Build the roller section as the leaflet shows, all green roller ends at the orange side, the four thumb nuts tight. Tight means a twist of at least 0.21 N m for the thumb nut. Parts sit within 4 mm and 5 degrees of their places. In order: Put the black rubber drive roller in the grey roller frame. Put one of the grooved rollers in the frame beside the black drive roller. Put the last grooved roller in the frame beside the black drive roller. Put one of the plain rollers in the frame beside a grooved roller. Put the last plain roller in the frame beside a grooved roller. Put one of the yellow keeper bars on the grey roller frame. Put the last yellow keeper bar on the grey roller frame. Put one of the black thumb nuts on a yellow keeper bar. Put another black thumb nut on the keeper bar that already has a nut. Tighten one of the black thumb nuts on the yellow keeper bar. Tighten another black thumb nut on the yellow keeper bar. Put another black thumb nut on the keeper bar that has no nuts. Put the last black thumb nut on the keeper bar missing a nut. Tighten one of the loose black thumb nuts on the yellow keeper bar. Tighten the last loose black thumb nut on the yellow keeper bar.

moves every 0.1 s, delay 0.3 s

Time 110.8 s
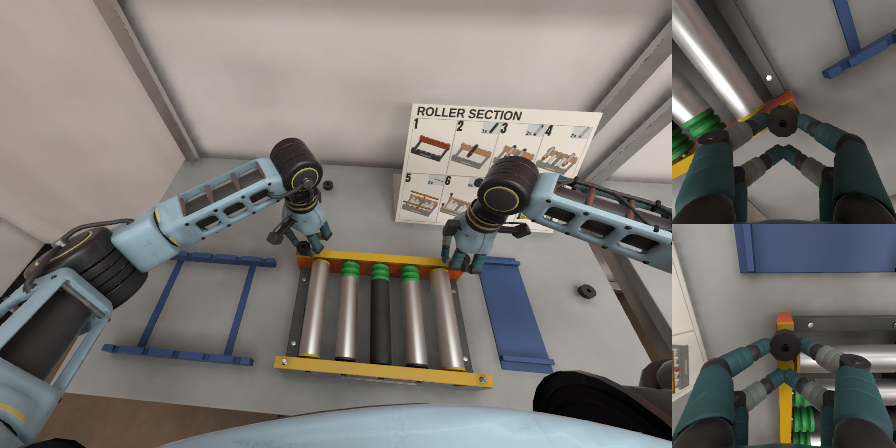C554 R563627323499600500472500404023t518482630i519521630m481505626r481495626e619562272 L485626332500600500433500574023t518518630i519479631m481494626r481505626e420578291

R509499505500576499500 L498499485500581500500
R510499503500576499500 L495499485500581500500t500478491i500532484m500517490r500483490
R511499501501576500500i499465482r500520488 L492499486500580500500
R510499498501576500500 L490499488499580500500
R510499496500576500500 L488499490499580500500t501478491i500531485m500516491
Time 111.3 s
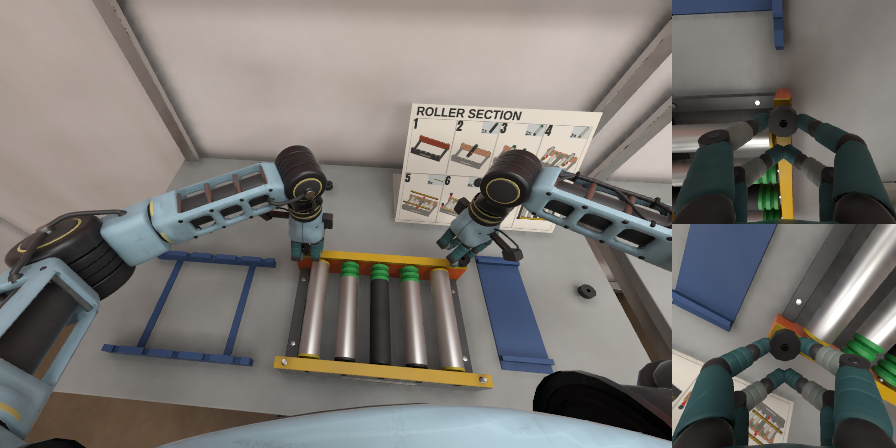C554 R566627326500600500403500475023t518482630i519521630m481505626r481495626e619563271 L486627328500600501535500594023t518519630i519480631m481494626r481505626e417573293

R509499494500577500500 L486499493499581500500
R508499492500577500500t500522491i499466483m500481489r500519488 L485499495500581500500t500479491i500530486r500484491
R506499490500577500500 L485499498500581500500
R504499489500576500500 L485499501500580500500i500529486m500515491r500485491
R502499488500576500500i499467484r500518489 L486499504500580500500
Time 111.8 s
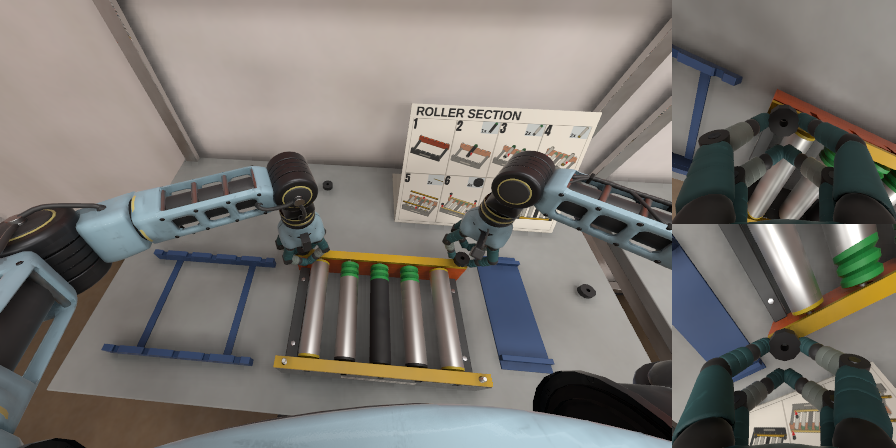C554 R571627325500600500429500570023t518481630i519520630m481505626r481495627e621561268 L482627325500600500599500512023t519519631i519480631m481494626r481505626e412568293

R500499488500576500500t500522491i499468484m500482489 L488499506500580500500
R497499488500576500500i499468484 L490499509500581500500
R495499488500577500500t500521491i499469484r500517489 L492499510500581500500t500480492m500515492
R493499489500577500500i499469485m500483490r500517490 L495499512500581500500r500485492
R491499491500577500500i498469485 L497499512500580500500
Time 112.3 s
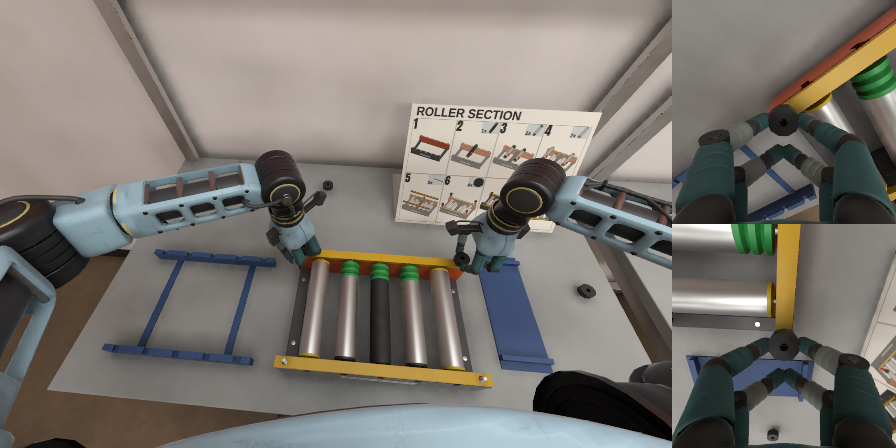C554 R572627321500600500533500594023t518481630i519520630m481505627r481495627e623558265 L478627327500600500547500412023t519519630i519480631m481494626r481505626e410564293

R489499493500576501500i498469485e499501503 L500499512500581500500
R488499495500576501500i498469485e499502504 L503499510500577500500
R488499497500576500500i498469485e497503508 L503499507500557499500
R488499499500573500500i498469485e496508508
R491499500500554500500i498469485e497507506 Li500529487m500514493r500486492
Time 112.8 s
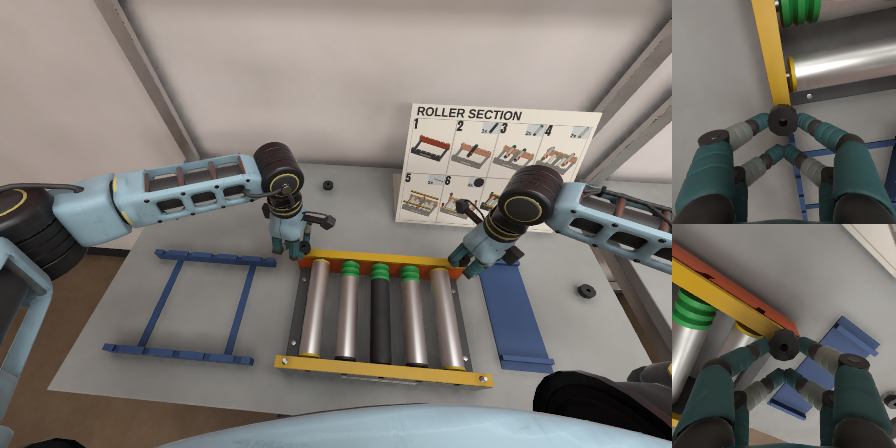C554 R569627318500600500598500520023t518481630i519520630m481505627r481495627e623558265 L478626332500600500446500416023t519519630i519479631m481494627r481505627e412561294

Ri498469485
R497499499500513500500t501521492i498469485 L499499499
Ri498469485r500516490 Lt500482493m500513493
R499499499i498469485
Ri497469485m500484490 Li501528487r500487493
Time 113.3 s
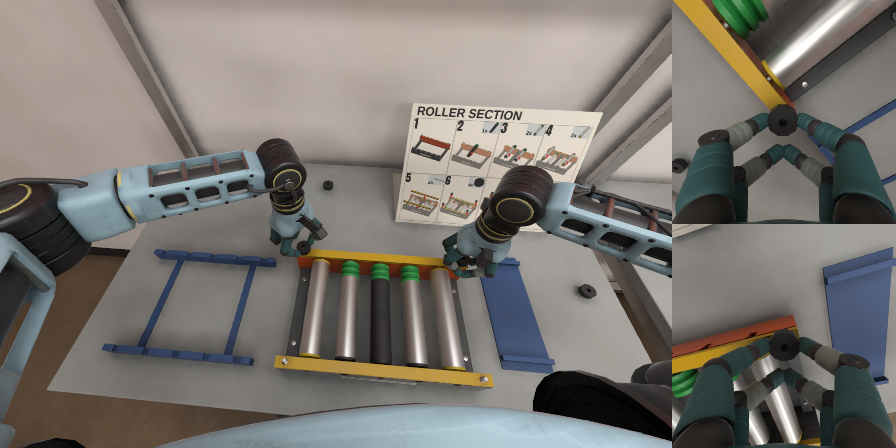C554 R566627318500600500593500464023t518481630i519520630m481505627r481495627e622559267 L479626333500600500431500428023t519519630i519479631m481494627r481505627e413560294

Rt500516494i498476490m500488493r500512493 Lt500486496i501521492m500510495r500490495
R500499499500499500500t500505499i499492498m500496498r500504498 Lt500495499i500508498m500503499r500497499
R500499499500496500500t500499500i500501500m500501500r500499500 L498499498500496500500t500501500i500499500m500499500r500501500
R502499498500484500500t500497500i500503500m500503500r500497500 L497499497500485500500t500503500i500497500m500497500r500503500
R504500498501470500500t500495499i500505499m500505500r500495500 L496500495500470500500t500505500i500495500m500495500r500505500
R507500498501451500500t500492500i500508500m500514503r500485503 L496500492500452500500t500509500i500492500m500486502r500515502
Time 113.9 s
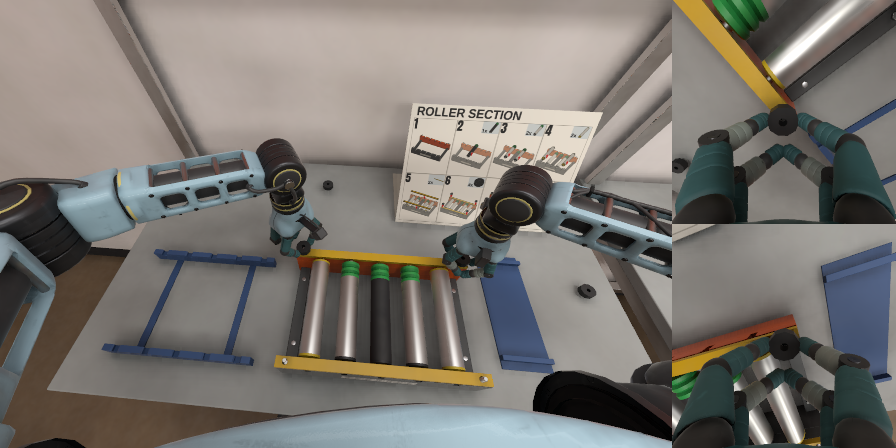C554 R566627318500600500593500464026t519480631i519521631m481507627r481494627e622559267 L478626333500600500431500427026t519520631i519478631m481493627r481506627e413560295

R509500499501437500500i500506500m500516503r500484503 L496500489500438500500t500506500i500495500m500484503r500516503
R511499501500428500500t500498500i500502500m500514503r500486503 L497499487500429500500t500503500i500499500m500486503r500514503
R511499503500424499500t500501500i500499500m500509502r500491502 L499499487500425500500m500491502r500509502
R509499506500423499500 L502499488500424500500
R508499508500422500500m500503501r500497501 L503500488500423500500r500503501
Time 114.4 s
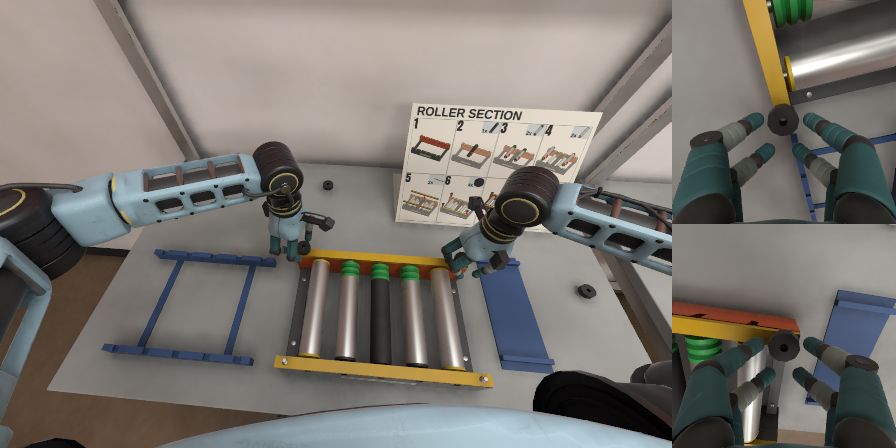C554 R569627318499600500597500526041t519472631i519528631m481522630r481479630e623557265 L477626330500600500486500401041t519528631i519471631m481478630r481521630e410562293

R506499510500422500500 L506500489500423500500
R504499510500421500500 L507500491500423500500m500499500
R501499511501421500500r500499500 L509500492500424500500r500501500
R498499511501421500500 L510499494500424500500
R495499511501422500500 L512499497500424500500e512515501
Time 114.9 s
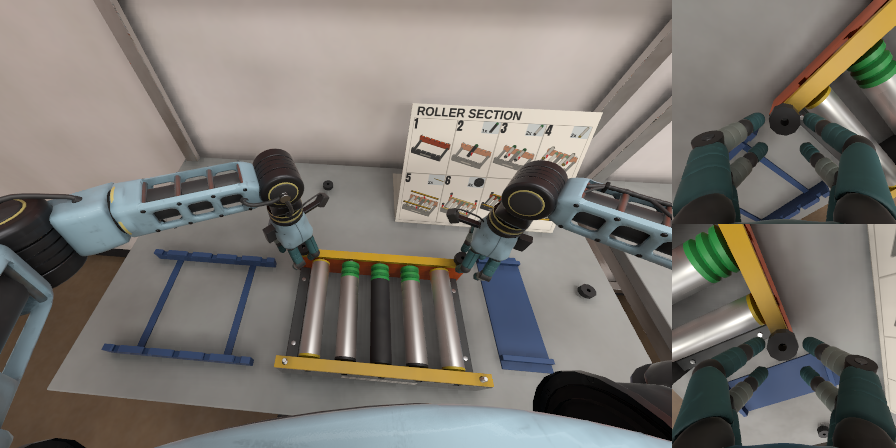C554 R572627321500600500525500597038t519473631i519527631m481526631r481474631e623557265 L479626326500600500578500437039t519528631i519472631m481474631r481526631e410565292

R493499510501422500500e495508511 L512500499500423500500
R491499508501422499500e494506513 L511500502500423500500
R490500506500422499500 L510500504500423500500
R488499504500422499500 L508500506500423500500
R487499501500422500500 L507499508500424500500
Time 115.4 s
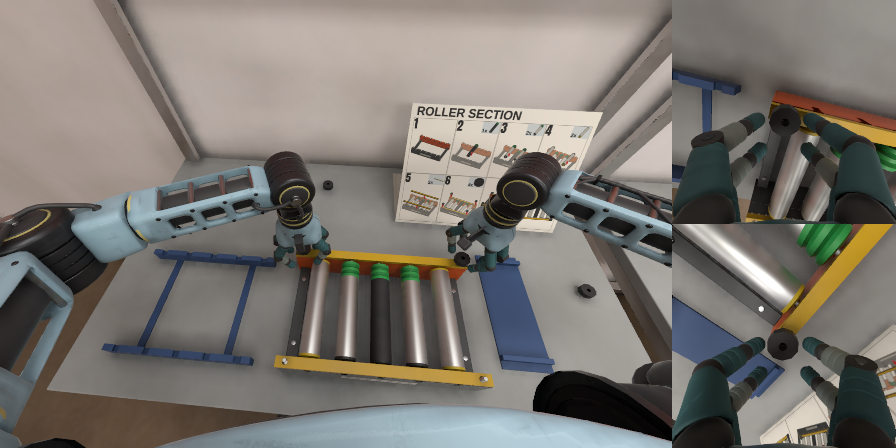C554 R571627326500600500421499561038t519473631i519527631m481527631r481473631e621560268 L484626325500600500590500545039t519528631i519472631m481473631r481527631e414570292

R486499499500422500500 L504500510500423500500
R487499496501422500500 L502499511500424500500
R488499494501421500500 L500500511500423500500
R489499492501421500500 L498499510500424500500
R491499490500422500500 L495499510501423501500
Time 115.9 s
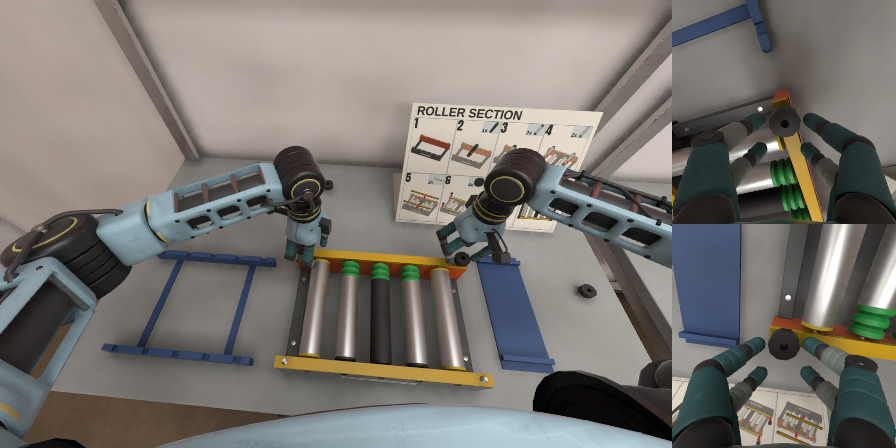C554 R566626326500600500404500471038t519473631i519527631m481527631r481473631e619562272 L486626329500600500517500598039t519528631i519472631m481473631r481527631e418574293

R493500488500422499500 L493500509500423501500
R496499487500422499500 L491500507500423500500
R498499487501422500500 L489500505500424500500
R501499487500422500500 L488499503501424500500
R502499487500426500500 L487500501500427501500
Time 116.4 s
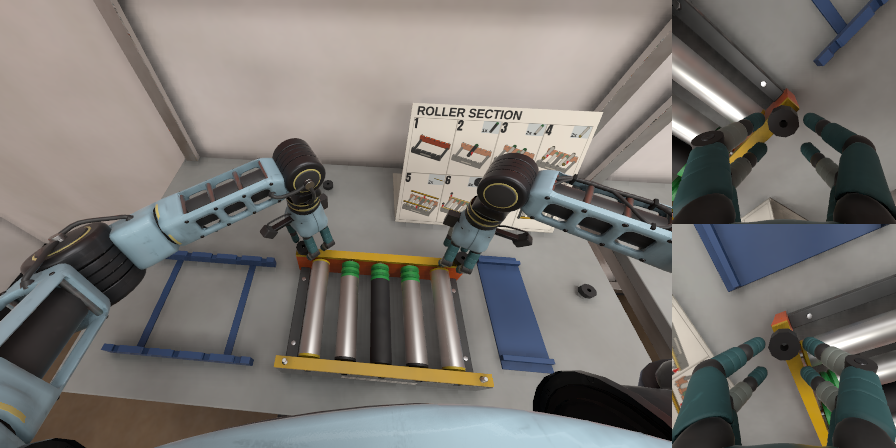C554 R563627323500600500478500402038t519473631i519527631m481527631r481473631e619562272 L485626333500600499424500565039t519528631i519472631m481473631r481527631e421578292

R503499490500445500500 L490500500500446500500
R501500494500468500500
hold
hold
hold
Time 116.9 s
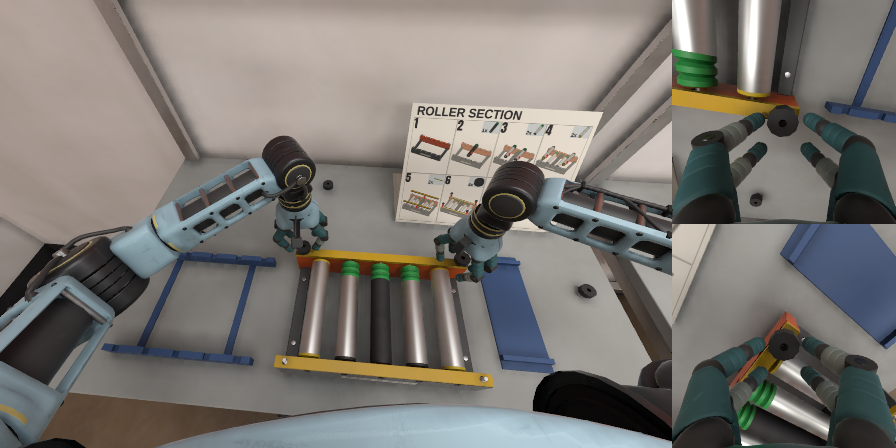C554 R564626319500600500561500421038t519473631i519527631m481527631r481473631e621560269 L481626334500600500401500485039t519528631i519472631m481473631r481527631e420582289

hold
R499499499500502500500t500505500i500495500m500494500r500506500 L500499499501501500500t500494500i500506500m500505500r500494500
R499499499500503500500t500511500i500489500m500489500r500511500 L500499499501503500500t500495500i500504500m500503500r500496500
R499499499500505500500t500506501i500494501m500495500r500506500 L500499499500505500500t500493498i500512497m500511497r500488497
R499499500500506500500t500505499i500490498m500490497r500510497 L500499499500506500500t500496500i500505500m500504500r500495500
R499499500500507500500t500513494i500478491m500480491r500520491 L500499499500507500500t500496500i500501500m500504500r500495500
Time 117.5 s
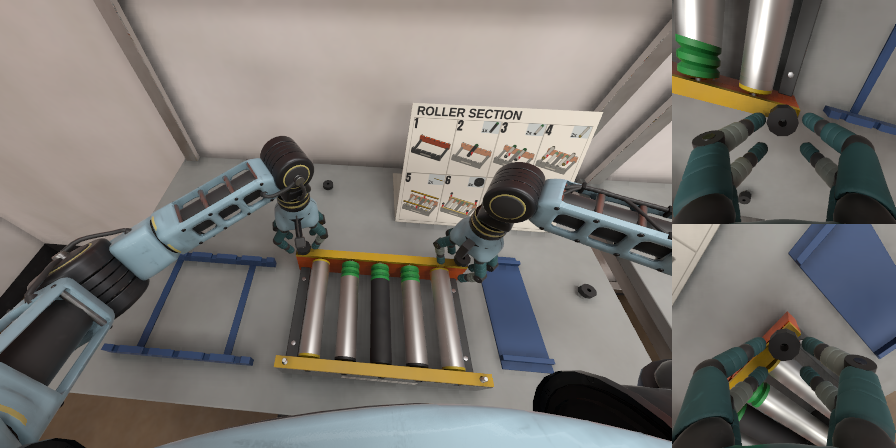C554 R564627319500600500562500422027t519479631i519522631m481520631r481479631e621560269 L481626334500600500401500484031t519523631i519476631m481476631r481523631e420582289

R498499501500511500500t500522489i500466482m500469483r500531483 L501499499500511500500t500502501i500499500m500502501r500497501
R497499502500523500500t500522490i500466482m500474485 L503500498500523500500m500503501
R497499505500538500500t500524490i500464481m500480489r500520489e497502506 L506500498500538500500m500503501
R497499507501554500500m500481489r500519489e496503507 L508500496500555500500t500490498i500514496m500510497r500489496
R498499509501565500500e495504508 L509499495500568500500t500481493i500527489m500523489r500476488
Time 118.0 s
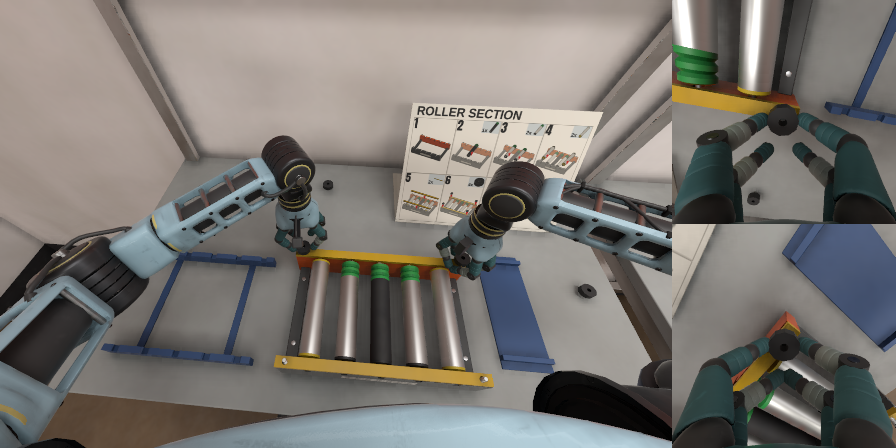C554 R564627320500600500548500412024t519481630i519520631m481505625r481495625e621560270 L482626334500600500400500501030t519522631i519477631m481482631r481516631e420582289

R499499510500572500500e496505507 L509500493500576500500t499475488i500537481m500531481r500468480
R502499511500575500500e496504507 L508499490500579500500t499477489m500523485r500477485
R504499510500576500500 L507499488500580500500t500477490m500520488r500480488
R506499509500576499500 L504499487500581500500
R508499507500576500500 L502499486500581500500m500520488
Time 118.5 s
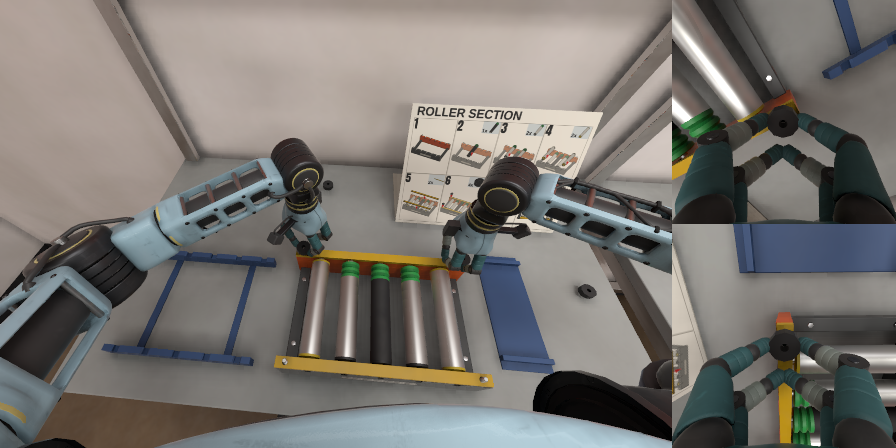C554 R564627324499600500462500408023t519481630i519520631m481505626r481495626e620562272 L486627332500600500441500581024t518519630i519479631m481494626r481504626e420577292

R509499505500576500500 L499499485500581500500
R510499503500576500500 L496499486500581500500
R511499501500576499500 L493499486499581500500i500535482m500520488r500481488
R511499498500576499500 L490499488499581500500
R511498496500576500500 L488499490499580500500t500478491i500534484m500519489r500482489
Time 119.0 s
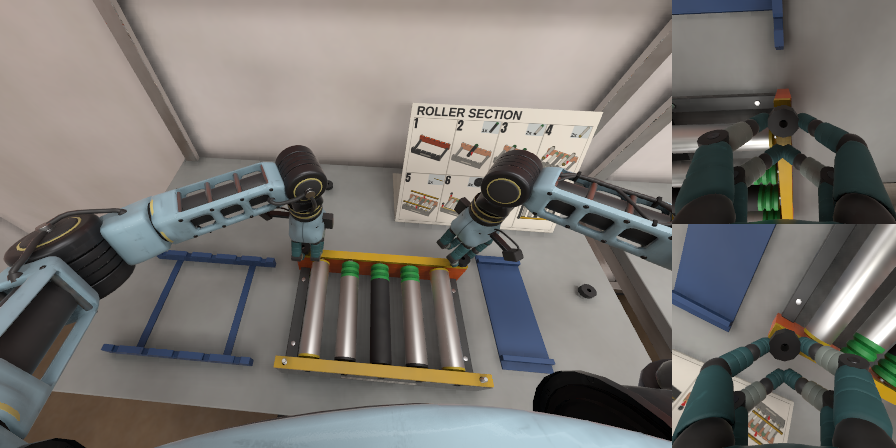C554 R567627326499600500403499475023t519481630i519520631m481505626r481495626e619562271 L486626328500600501535500594024t519519630i519479631m481494627r481504626e418573293

R509498494500576500500 L487499493500580500500
R508499492500577500500 L486499495500580500500i500533484
R506499490500577500500 L485499498500581500500i500532484m500518489r500483489
R505499488500577500500 L486499501500581500500t499478491m500518490r500483490
R502499488500576500500 L486499504500581500500t499479491m500517490r500484490
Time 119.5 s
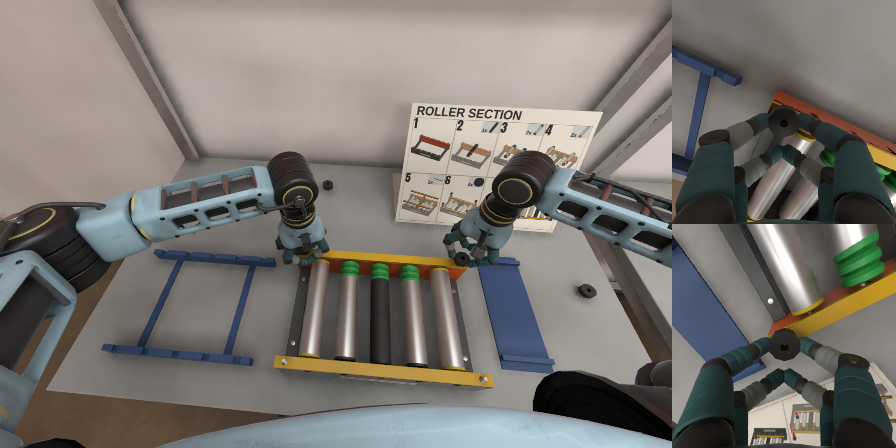C554 R571627325500600500429500570023t519481630i519520631m481505626r481495626e621560268 L483626325500600500599500512024t519520630i519480631m481494627r481504626e413568293

R500499487500576500500 L488499506500581500500i500531485
R497499488500576500500 L490499508500581500500
R495499488500576500500 L492499510500581500500
R493499489500577500500 L495499511500581500500
R491499491500577500500 L497499512500580500500
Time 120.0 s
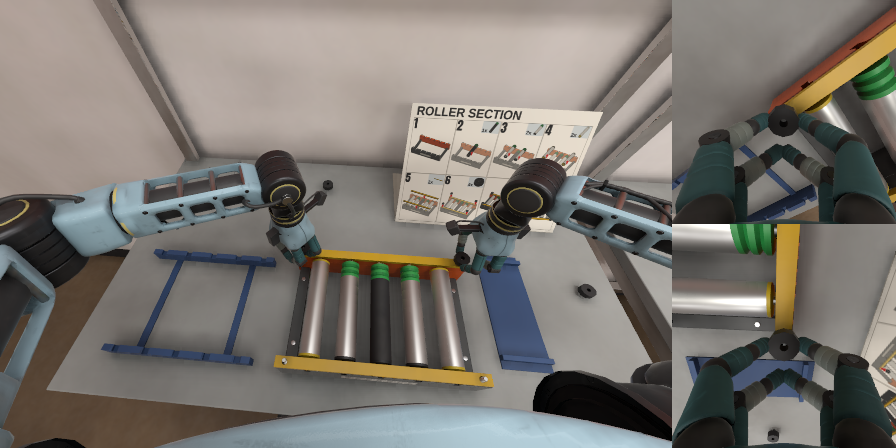C554 R572627320500600500533500594023t519481630i519520631m481505626r481495626e623557265 L478627327500600500547500412024t519519630i519479631m481493627r481504626e410564293

R489499493500577500500 L500499512500581500500
R488499495500576500500e498503506 L502499511500577500500t500480493m500517491r500484491
R487499497500576500500 L502499507500557500500
R488499499500573501500 L501499504
R491499500500554501500 Lt500481492i500531485m500516491r500485491
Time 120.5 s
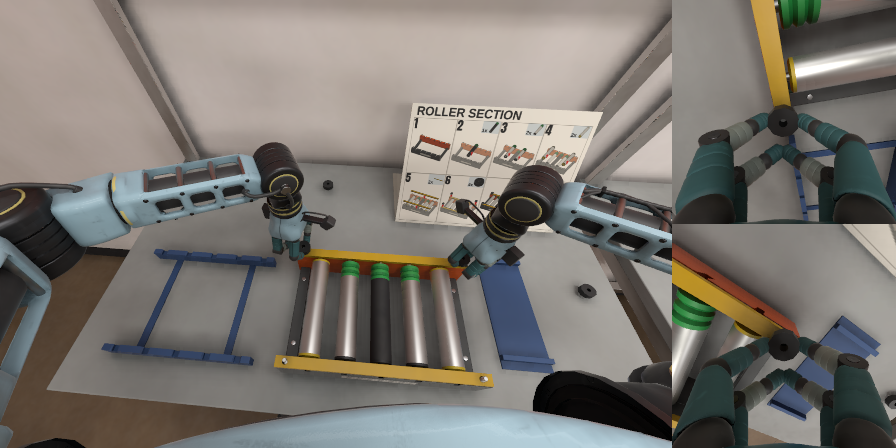C554 R569627318500600500596500530023t519481630i519520631m481505626r481495626e623558265 L478627332500600500453500412024t519519630i519479631m481493627r481504626e412561294

Lt500482493i500529486m500514492r500486492
R497499500500513500500 Lt500483494i499528488m500513493r500488493
Lt500484494i499527488m500512494
R499499499 Lr500489494
Lt500485494i499526489m500511494
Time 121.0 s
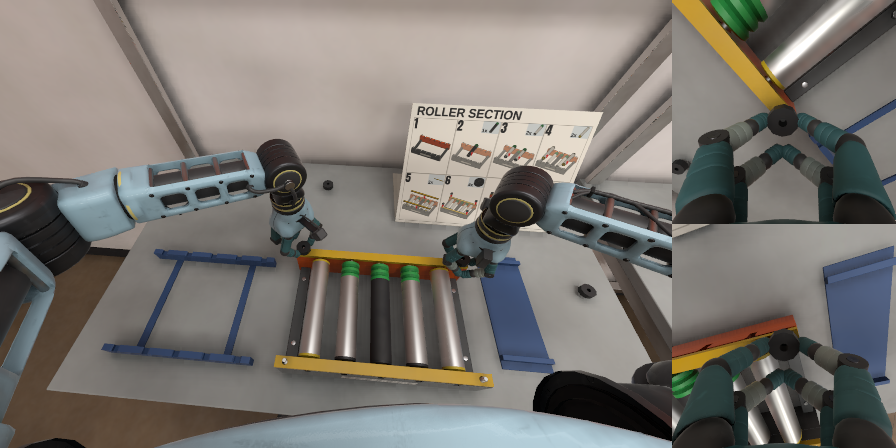C554 R566627318499600500593500463023t518481630i519520631m481505626r481495626e622559267 L479627333500600500430500429024t519519631i519479631m481493627r481504627e413560295

Rt500517493i500472487m500486492r500515492 Lt500488496i500520493m500508496r500492496
R499499499500499500500t500506498i500490497m500495498r500505498 Lt500496499i500507498m500503499r500497499
R500499499500496500500t500499500i500501500m500501500r500499500 L498499499500496500500t500501500i500499500m500499500r500501500
R502499498500484500500t500497500i500503500m500503500r500497500 L497500497500484500500t500503500i500497500m500497500r500503500
R504499498501470500500t500495500i500505500m500505500r500495500 L496500495500469500500t500505500i500495500m500495500r500505500
R507499498501451500500t500493501i500507500m500514503r500486503 L496500492500452500500t500509500i500492500m500486502r500516503
R509499499501437500500t500493501m500516504r500485504 L496499489500438500500t500506500i500495500m500485503r500517503
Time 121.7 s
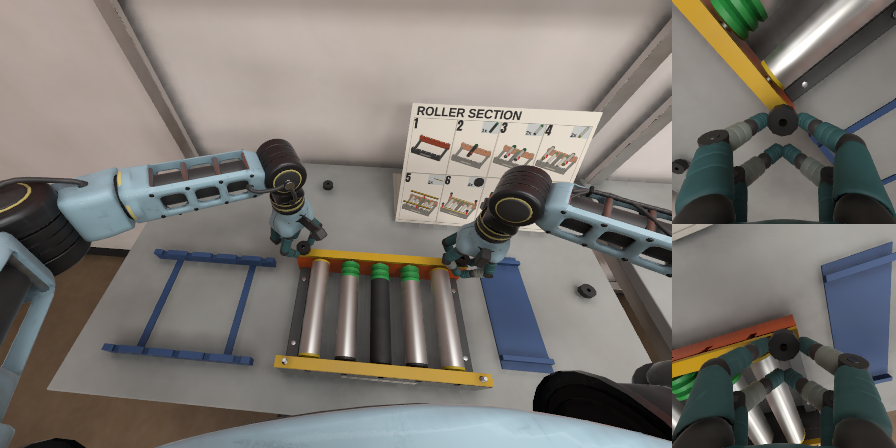C554 R566627318500600500594500465027t518479630i519521631m481507627r481493627e622559267 L478626333500600500432500427027t519520631i519477631m481492628r481506627e412560295

R511499501500428499500t500498501i500502500m500514504r500486504 L497499487500429500500t500502500i500499500m500487503r500515503
R511499503500424499500t500501500m500509502r500491502 L499499487500425500500r500509502
R509499506500422499500m500505501 L502500488500424500500i500502500m500496501r500505501
R508499508500422500500m500503501r500497501 L504500488500424500500m500497500
R506499510500422500500 L506500489500423500500r500502500
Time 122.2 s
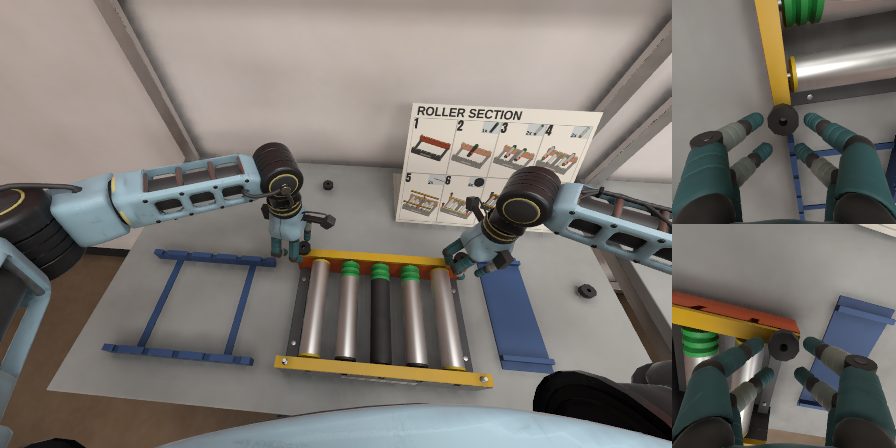C554 R570627318500600500589500545039t518472631i519528631m481523630r481476631e623557265 L477626329500600500506500400040t519527631i519471631m481476631r481524631e410562293

R503499510500422500500m500502500 L508499490500423500500
R501499511501421500500m500501500r500499500 L509500493500423500500
R498499511501421500500 L510500494500423500500
R496499511501422500500 L511500497500423500500
R493500510500422499500 L511500499500423500500e512514501
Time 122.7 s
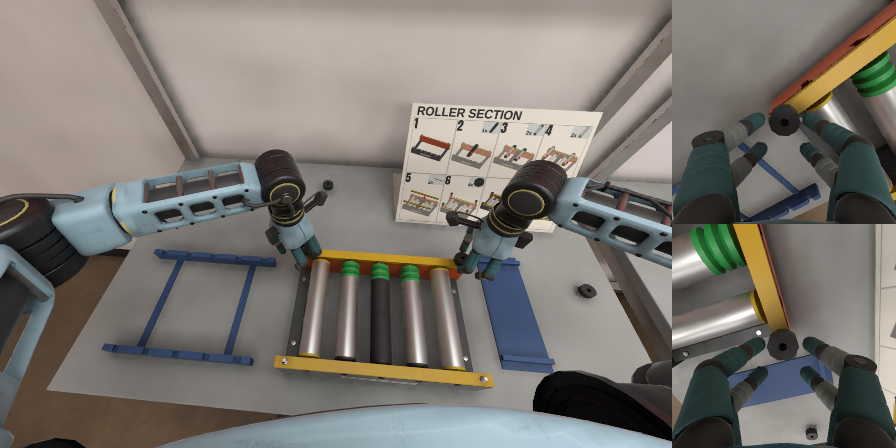C554 R572627322500600500505500600038t518473631i519527631m481527631r481473631e623558266 L480627325500600500589500454038t519527631i519473631m481473631r481527631e411566292

R491500508500422499500 L511499502500424500500e513514501
R489500506500422499500 L510499504500424500500
R488499504500421500500 L508499507501423500500
R487499502500421500500e496502510 L507500508501423500500
R487499499501422500500e496502508 L504500509500423501500
